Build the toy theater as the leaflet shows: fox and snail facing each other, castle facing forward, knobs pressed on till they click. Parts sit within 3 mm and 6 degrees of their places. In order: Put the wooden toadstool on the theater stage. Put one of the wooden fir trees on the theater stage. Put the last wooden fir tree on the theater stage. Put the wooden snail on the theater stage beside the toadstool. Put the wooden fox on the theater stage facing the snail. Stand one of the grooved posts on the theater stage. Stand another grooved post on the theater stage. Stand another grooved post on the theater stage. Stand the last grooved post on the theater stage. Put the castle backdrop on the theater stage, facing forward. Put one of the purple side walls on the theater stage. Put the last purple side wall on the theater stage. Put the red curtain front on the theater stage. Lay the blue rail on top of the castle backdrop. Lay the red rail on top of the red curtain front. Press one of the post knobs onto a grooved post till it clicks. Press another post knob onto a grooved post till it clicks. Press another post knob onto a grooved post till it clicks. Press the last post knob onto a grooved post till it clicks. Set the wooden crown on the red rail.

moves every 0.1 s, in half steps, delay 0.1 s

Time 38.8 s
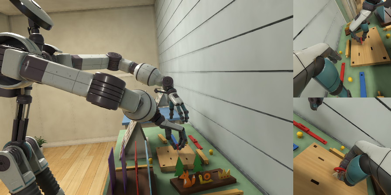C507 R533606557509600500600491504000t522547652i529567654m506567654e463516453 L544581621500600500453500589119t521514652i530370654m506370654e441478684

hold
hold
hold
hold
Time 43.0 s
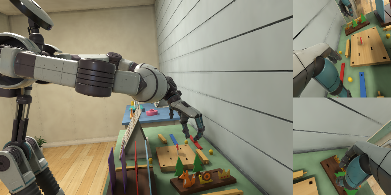C507 R546578508500600500569500428030t521533654i530583654m506583654e458503436 L544581621500600500453500589119t521514652i530370654m506370654e441478684

R505508466498536502500
R503512472500538502500e509508520
R503514474500538500500
R501518472498536500500
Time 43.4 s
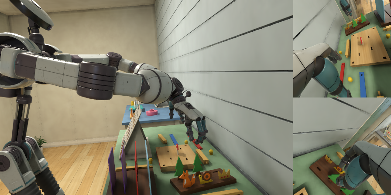C507 R548580500500600500548500412030t521533654i530583654m506583654e459505439 L544581621500600500453500589119t521514652i530370654m506370654e441478684

R499540474498530500500
R501564480498520500500
R502580488498512500500e501534520
R502576492
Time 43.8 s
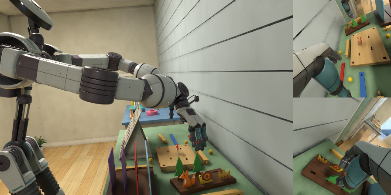C507 R548587495500600500529500404030t521533654i530583654m506583654e460510442 L544581621500600500453500589119t521514652i530370654m506370654e441478683

R502566498
R500560502
R500550504
R500542500
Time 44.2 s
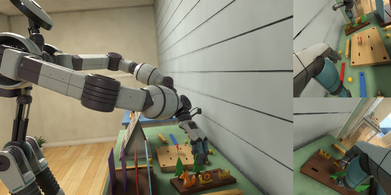C507 R548602494499600499526500404030t521533654i530583654m506583654e459517446 L544581621500600500453500589119t521514652i530370654m506370654e441478684

R500534502e498510508
R500528502
R502514502
R500506500
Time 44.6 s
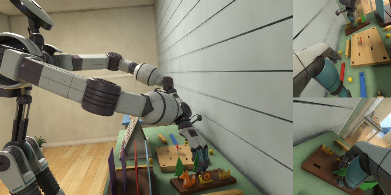C507 R548609494500600499526499404030t521533654i530583654m506583654e459520448 L544581621500600500453500589119t521514652i530370654m506370654e441478684

hold
hold
Rt500504500i500498500m500498500
Rt500507500i500496500m500496500
Ri500495500m500496500
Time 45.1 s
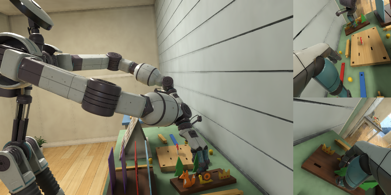C507 R548610494500600499526499404029t521534654i530583654m506583654e459520448 L544581621500600500453500589119t521514652i530370654m506370654e441478684

Rt500506500i500495500m500496500
Rt500505500i500495500m500496500
Rt500505500i500495500m500496500
Rt500505500i500495500m500496500
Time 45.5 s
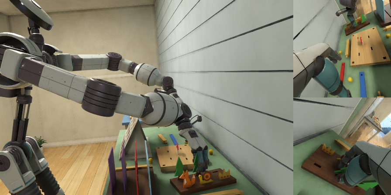C507 R548610494500600499526499404016t522541654i530577655m506578654e459520448 L544581621500600500453500589119t521514652i530370654m506370654e441478684

Rt500505500i500495500m500496500
Rt500505500i500495500m500496500
Rt500505500i500495500m500496500
Rt500500499i500500499m500496500
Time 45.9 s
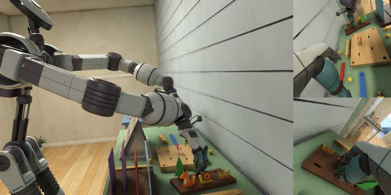C507 R548610494500600499526499404005t522547654i530571655m506573654e459520448 L544581621500600500453500589119t521514652i530370654m506370654e441478684

Ri500500499m500495500
Rt500511497i499493498m500499499
Rt502523493i499486496m500497498
Rt503533488i499480493m500493496
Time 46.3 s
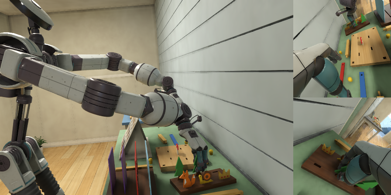C507 R548610494500600499526499404003t522546653i530570654m506570655e459520448 L544581621500600500453500589119t521514652i530370654m506370654e441478684

Rt504531487i499479491m500491495
hold
hold
R498492500
R498482500
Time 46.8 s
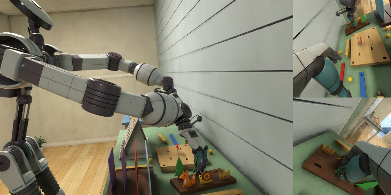C507 R548610494500600499526499404000t521550653i528570655m505571654e459520448 L544581621500600500453500589119t521514652i530370654m506370654e441478684

R498466500
R498454502500498500500
R498452512500490500500
R499462524500480500500e504474488
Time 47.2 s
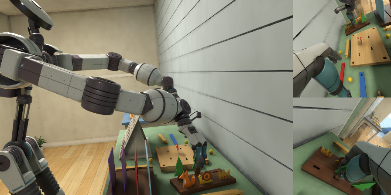C507 R548604494500600499527499404000t521550653i528570655m505571654e459518446 L544581621500600500453500589119t521514652i530370654m506370654e441478684

R497478536500470500500
R495488542500466502500
R491496544500464502500
R493498544502462500500
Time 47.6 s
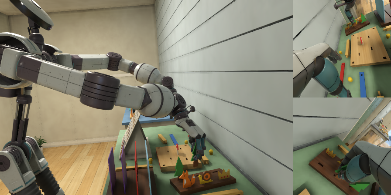C507 R547598501500600499544499410000t521550653i528570655m505571654e459514444 L544581621500600500453500589119t521514652i530370654m506370654e441478684

R493498542502462500500
R493498542502462500500e500488490
R493498542500464500500
R493498540500464500500
